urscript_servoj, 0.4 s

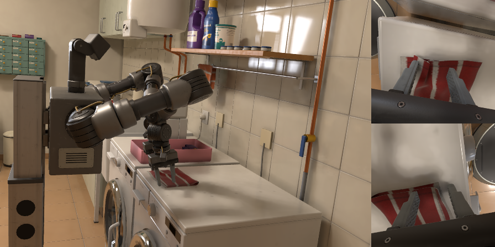R joints 116 8 -115 134 -64 -5 122, 402 -101 875, 21 0 -98, -98 -1 -21, 50. L joints 115 8 -114 128 -65 -2 118, 424 84 878, 20 0 -98, 98 1 20, 50. Torso joints 637. Base. Camera -46 -1429 1375, 35 92 -18, 94 -34 8
servoj([2.0253, 0.1427, -2.0048, 2.3443, -1.1161, -0.0946, 2.1206]) # right
rq_move(139) # right
servoj([2.0079, 0.1312, -1.9829, 2.2320, -1.1314, -0.0390, 2.0510]) # left
rq_move(139) # left
set_torso([0.637])
set_base([0.000, 0.000, 0.0000])

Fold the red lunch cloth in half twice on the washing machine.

servoj([1.9969, 0.1471, -1.9679, 2.2305, -1.1164, 0.0254, 2.0391]) # left
set_base([0.000, 0.000, -0.0004])
